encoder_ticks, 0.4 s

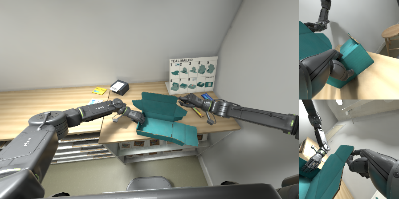R joints 81 74 -113 108 30 32 39, 478 -191 1078, 36 65 -67, 33 59 74, 0, tips 28 65 79, 24 92 102, 4 33 54, -9 32 49, -18 31 46. L joints 64 31 -98 72 -44 51 84, 467 46 895, -7 -26 -96, 26 93 -27, 4, tips 13 -34 102, 17 -51 104, 3 -52 104, -10 -53 101, -23 -55 91. Torso joints 842. Base. Head -3 48. Camera 132 -6 1510, 67 -3 -74, -5 -100 0
2974,2893,757,3278,2389,2417,2497,0,28,65,79,24,92,102,4,33,54,-9,32,49,-18,31,46,2776,2406,936,2871,1547,2625,3004,4,13,-34,102,17,-51,104,3,-52,104,-10,-53,101,-23,-55,91,842,0,0,2048,2014,2594

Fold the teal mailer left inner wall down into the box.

2974,2893,757,3277,2389,2417,2497,0,28,66,79,24,93,102,4,33,54,-9,32,49,-18,31,46,2785,2406,923,2881,1532,2609,3024,1,16,-57,91,17,-36,98,3,-46,102,-10,-50,101,-23,-52,91,842,0,0,2048,2012,2594
